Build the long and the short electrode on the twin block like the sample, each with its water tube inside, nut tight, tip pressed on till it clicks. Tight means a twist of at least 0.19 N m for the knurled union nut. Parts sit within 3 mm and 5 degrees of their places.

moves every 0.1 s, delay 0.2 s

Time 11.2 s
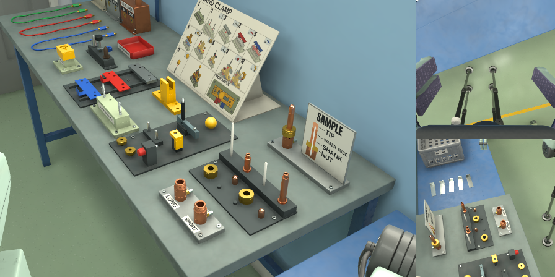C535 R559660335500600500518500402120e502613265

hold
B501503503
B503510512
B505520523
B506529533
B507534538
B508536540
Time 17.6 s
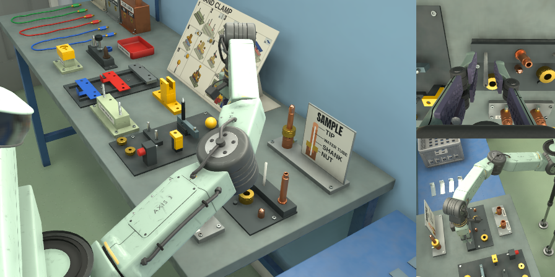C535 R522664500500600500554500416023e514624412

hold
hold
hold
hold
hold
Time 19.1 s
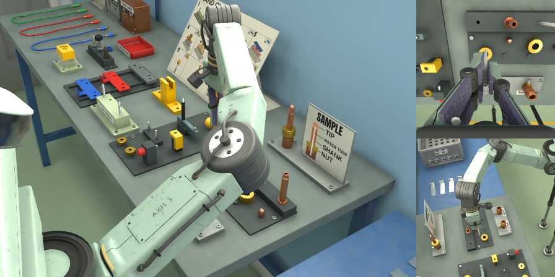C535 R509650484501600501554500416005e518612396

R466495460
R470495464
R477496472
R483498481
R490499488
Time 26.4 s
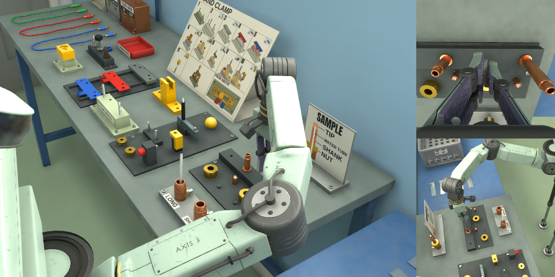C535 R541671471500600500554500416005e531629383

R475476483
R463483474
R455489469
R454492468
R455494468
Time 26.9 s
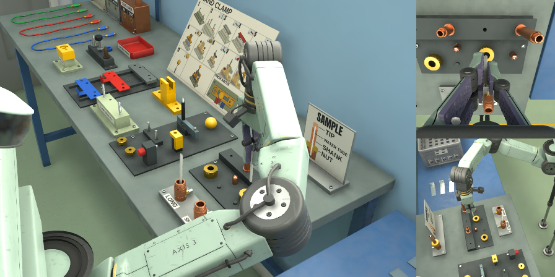C535 R530659462501600501554500416005e530622376

R456495469e498490475
R461495472
R466495476
R476497483
R484499490
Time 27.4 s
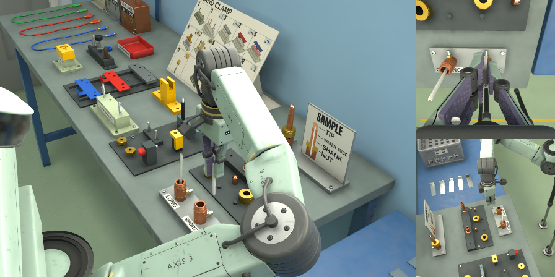C535 R507656446501600501554500416005e530617361

R492499495
hold
R499500500
hold
hold
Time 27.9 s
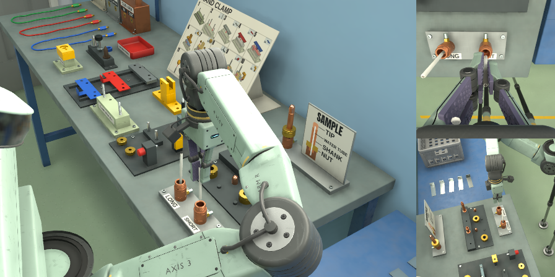C535 R502655443500600500554500416005e530616359

hold
R500508500
R501516500
R501519500
R500517500
R500516500
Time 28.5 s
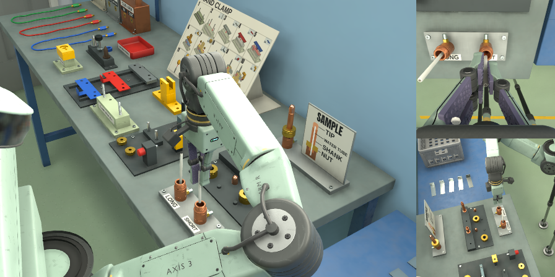C535 R502659443500600500554500416005e530618359

R500514500
R500512500
R500509500
R500506500
hold
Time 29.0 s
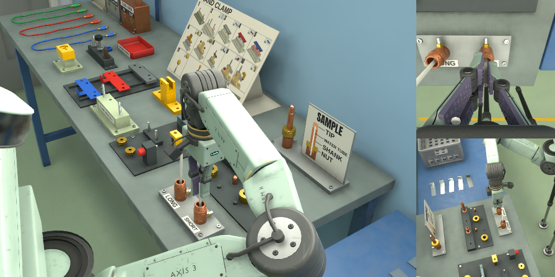C535 R502667443500600500554500416005e532622359

hold
hold
R500499500500500500528
hold
R500500500
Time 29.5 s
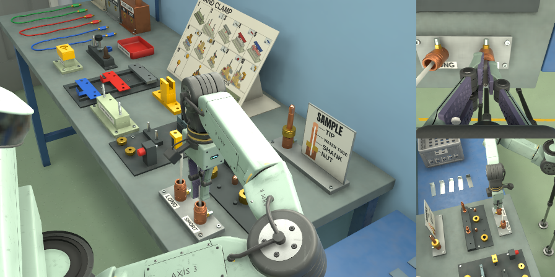C535 R502668443500600500554500416007e532622359

hold
hold
hold
R500494500
R500484500
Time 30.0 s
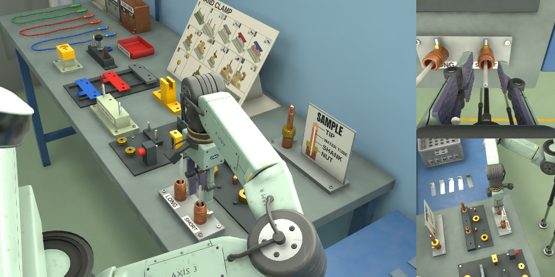C535 R502668443500600500554500416034e532622359

R502472500
R506463501
R518464504
R533476509
R547491512e500500506
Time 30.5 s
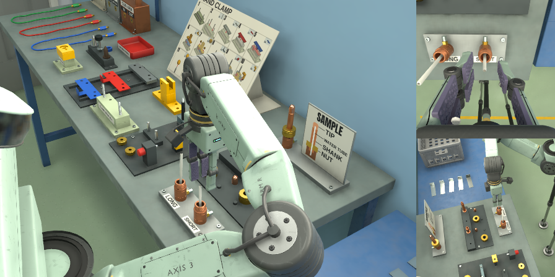C535 R505654443500600500554500416034e530617360

R555502513
R557508513
R557510514
R553510513
R547509511
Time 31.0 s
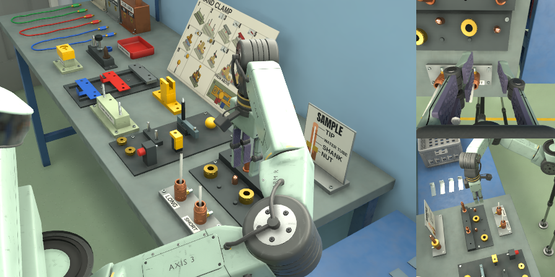C535 R532654450499600500554500416034e531620364

R536507509
R527505507
R516503504
hold
hold
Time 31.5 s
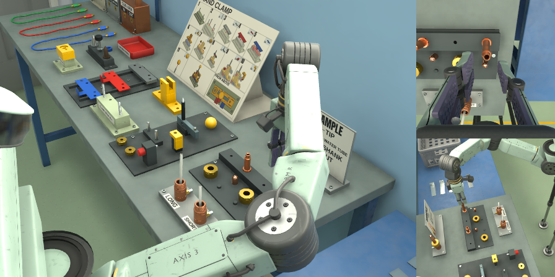C535 R549657454499600500554500416034e532623370

hold
R500511501500500499503
R500523501
R501534500500500500500
R501536500500500500495
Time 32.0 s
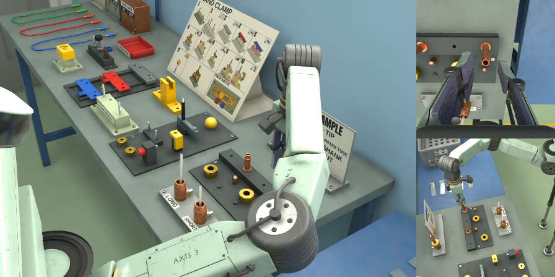C535 R549659455500600500554500416036e532624370

R500535499
R500528500
R500520500
R500513500
R500507500
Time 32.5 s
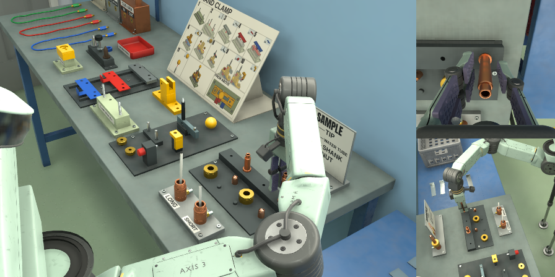C535 R549677455500600500554499416032e535633367

hold
hold
hold
R500500500500500500468
hold
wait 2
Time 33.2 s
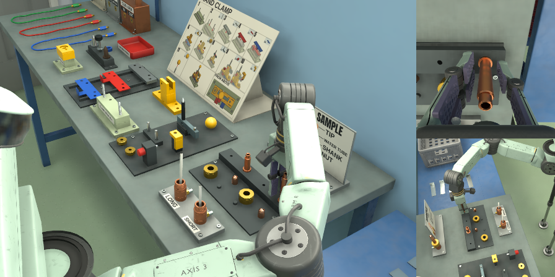C535 R549678455500600500554500416027e536633367

hold
hold
hold
hold
R500494500
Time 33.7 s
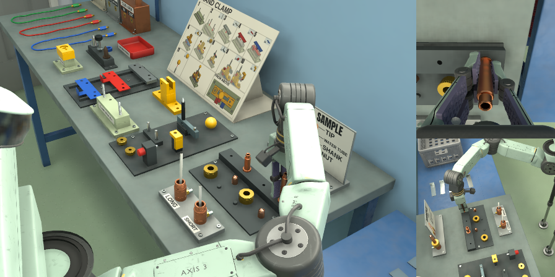C535 R549678455500600500554499416014e536633367

R500484500
R495473501
R487465502
R474462505
R462464506
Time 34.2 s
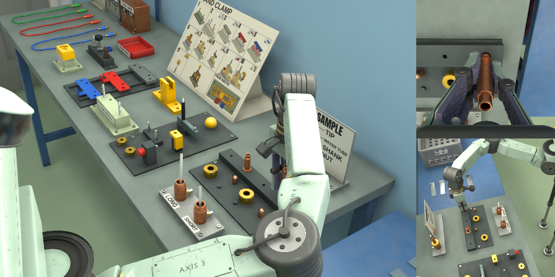C535 R547669455500600500554500416014e534629368

R453469508
R449471508
R450473509500500501500
R449473509
R448473509
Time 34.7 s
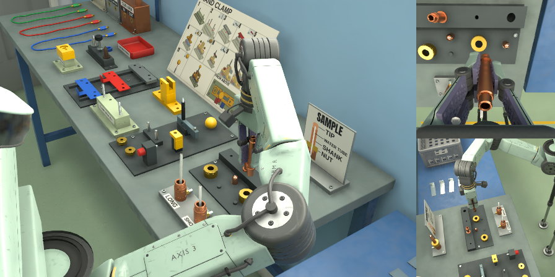C535 R524653459501600500554500416014e530619373

R449473508
R452476508e485480516
R459481507
R467487506
R477495504
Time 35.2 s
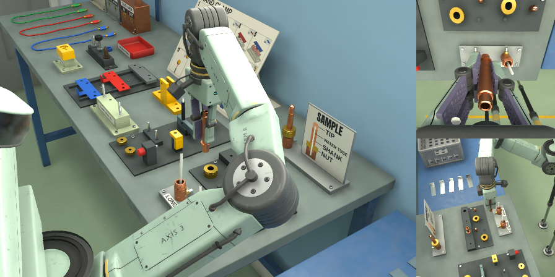C535 R500641462501600500554500416014e523609381

R488501502
hold
R499500500
hold
hold
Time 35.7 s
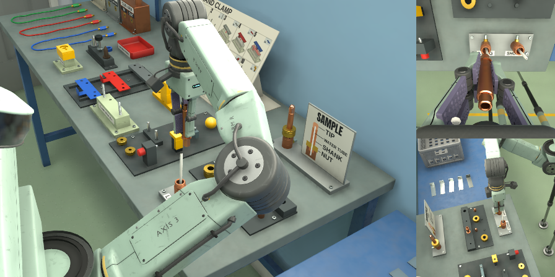C535 R493640463500600500554500416014e521608383

R497500494
R493501488
R493502487
R495504490
R498506495
R499507499
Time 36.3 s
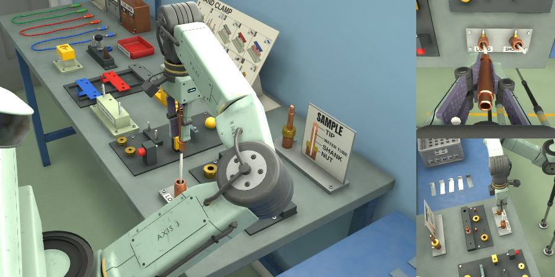C535 R491640459500600500554500416014e522608380

R499509501
R498513502
R497520504
R496525505
R497527504
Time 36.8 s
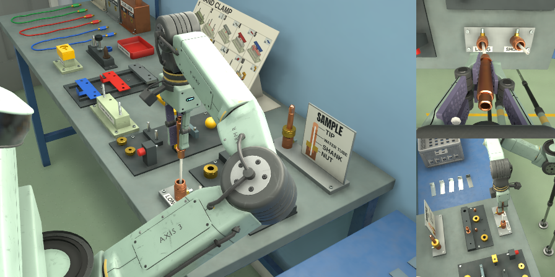C535 R490647459500600500554500416014e524611380

R499526502
R500524500
R501520500
R500517500
R500515500
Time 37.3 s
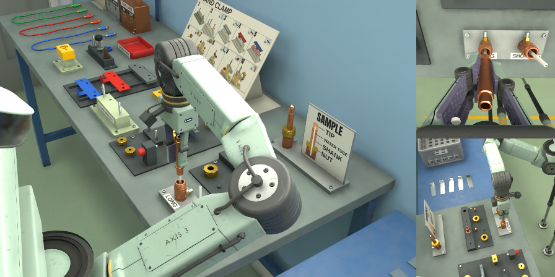C535 R489660461500600500554500416014e527616380

R500513500
R500513500
R500512500e502502497
R500509500
R500505500
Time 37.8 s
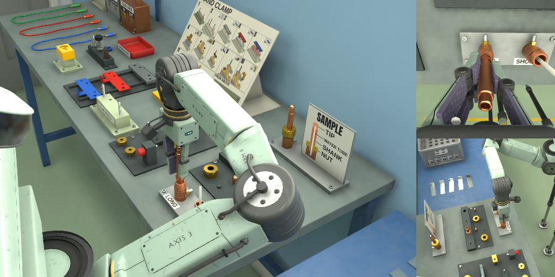C535 R489668461500600500554500416014e528619380

hold
hold
hold
R500500500500500500518
hold
hold
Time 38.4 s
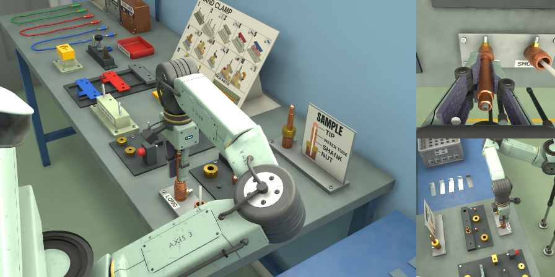C535 R489669461500600500554500416014e528619380

hold
hold
hold
R500495499
R500486500
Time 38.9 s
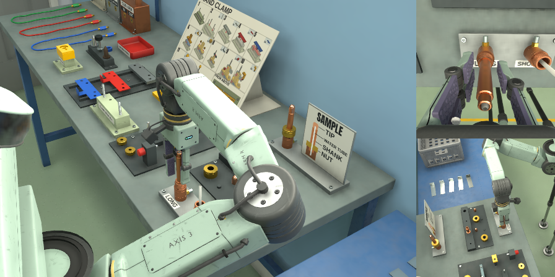C535 R489669461500600500554500416032e528619380

R500474500
R500464500
R500461500
R501465501
R508475505
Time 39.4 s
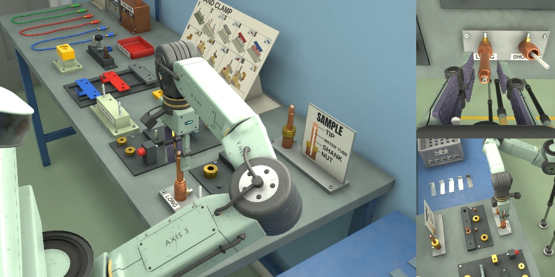C535 R489655460500600500554500416032e526614380

R519488511
R531502517
R539513522
R544519524
R544521524
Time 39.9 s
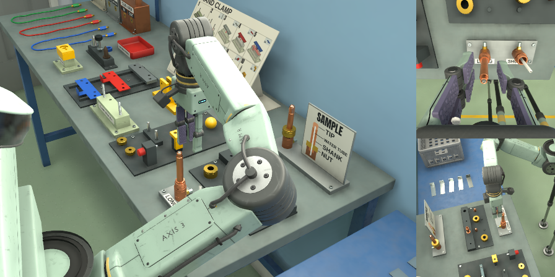C535 R498650466500600500554500416032e524613382

R544522524
R543521525
R540520523
R534517519
R526513514
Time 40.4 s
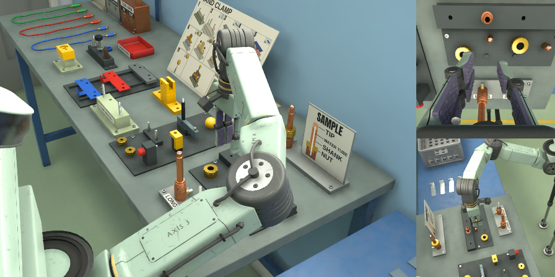C535 R522661479499600499554500416032e525623392

R518509511
R511506506
hold
R501500501
hold
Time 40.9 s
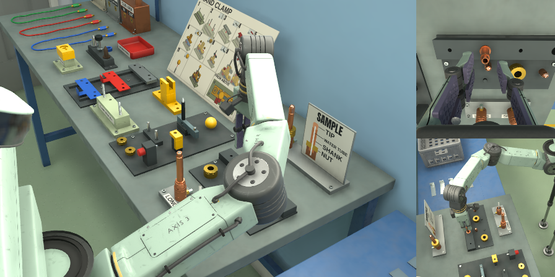C535 R530666484500600500554500416032e525626396

hold
R500510500
R500520500
R500527500
R501525500
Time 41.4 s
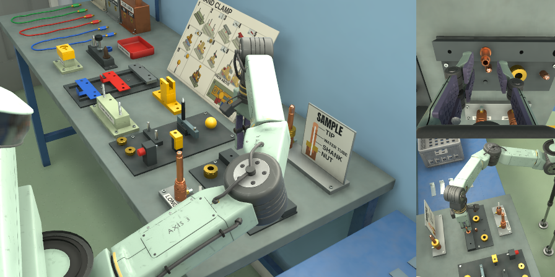C535 R530669484500600500554500416032e526627396

R500521500
R500514500
R500507500
hold
hold
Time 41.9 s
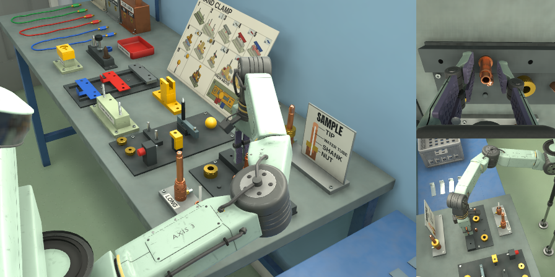C535 R530678484500600500554500416032e527632395

hold
R500500500500500500468
hold
hold
hold
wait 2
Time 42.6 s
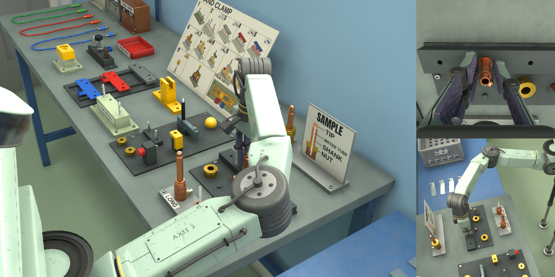C535 R530678484500600500554500416016e527632395

hold
hold
R500494500
R500484500
R497473497
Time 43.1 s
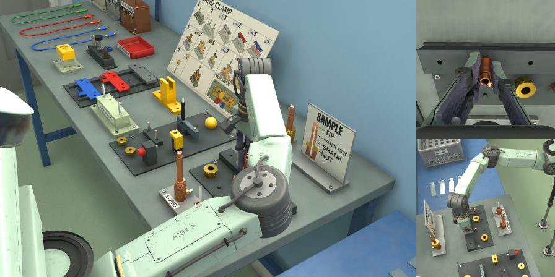C535 R530678484500600500554500416014e527631395

R492466489
R486465478
R479468466e503477469
R473473459e505481463
R470475455e504482461
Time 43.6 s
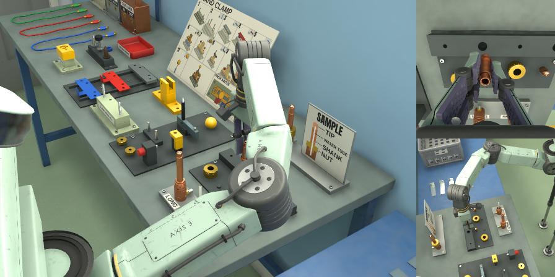C535 R527665480500600500554500416014e527625392

R470476455
R471477456
R472479458
R475483462
R482491471
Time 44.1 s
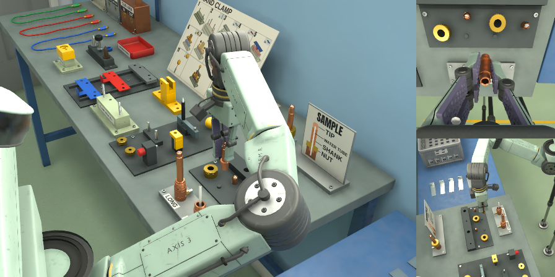C535 R512651456501600501554500416014e528615368

R487498480
R492502489
hold
R500500499
hold
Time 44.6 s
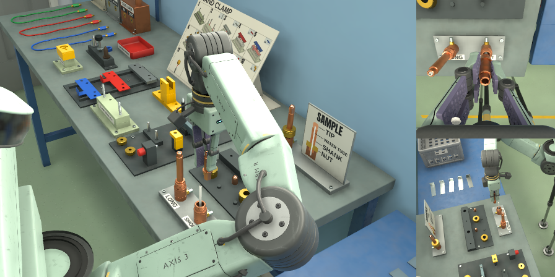C535 R505648445500600500554500416014e528614361

hold
R495501496
R490502493
R490503493
R494504496
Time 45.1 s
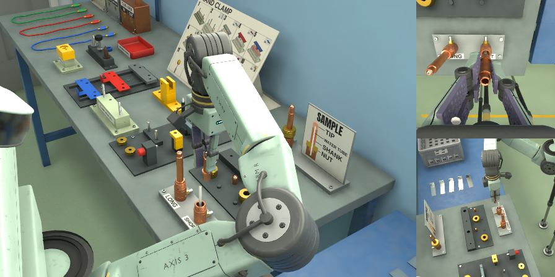C535 R504649444500600500554500416014e528614361

R497506499
R499509500
R500512500
R500516500
R500521499
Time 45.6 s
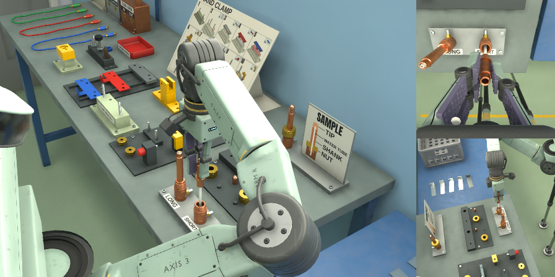C535 R501652442500600500554500416014e529615359

R500523499
R500521500
R501518500
R500515500
R500513499
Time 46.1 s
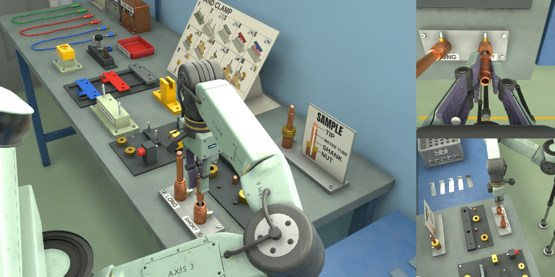C535 R501663442500600500554500416014e531620359

R500511500e501502498
R500509500e500501498
R500506500
hold
hold
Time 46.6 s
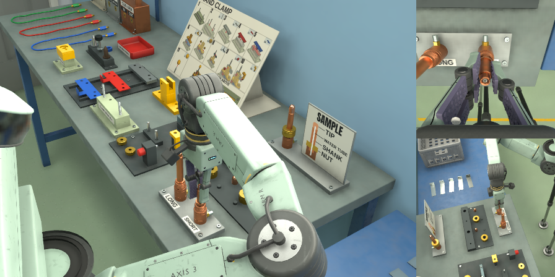C535 R501668442500600500554500416014e532621358

R500500500500500500538
hold
hold
hold
hold
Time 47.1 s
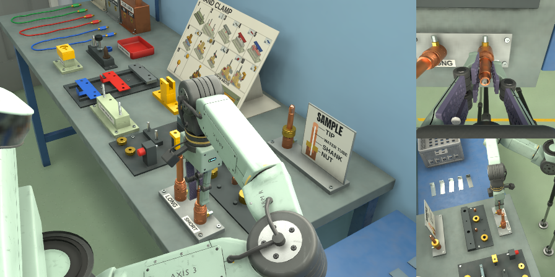C535 R501669442500600500554500416024e532622358

hold
hold
hold
R500498500
R500490500
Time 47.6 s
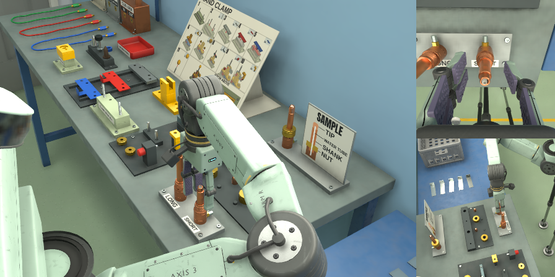C535 R501669442500600500554500416052e532622358

R500480500
R500467501
R500458504500498500500
R502459513500495500500
R503467523500491500500
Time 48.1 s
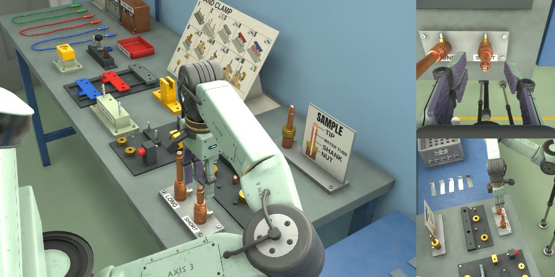C535 R501659442500600500554500416052e531619358

R505484536500487500500
R506499546500484500500
R507511552500483499500
R508516554500482499500
R508521553500482499500
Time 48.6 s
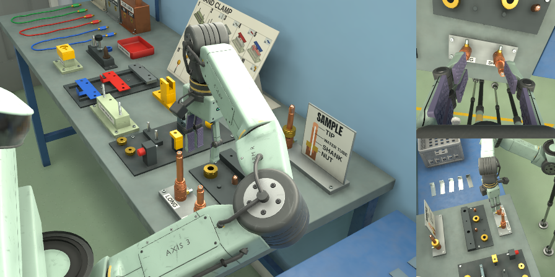C535 R504649461499600500572500431052e527616378

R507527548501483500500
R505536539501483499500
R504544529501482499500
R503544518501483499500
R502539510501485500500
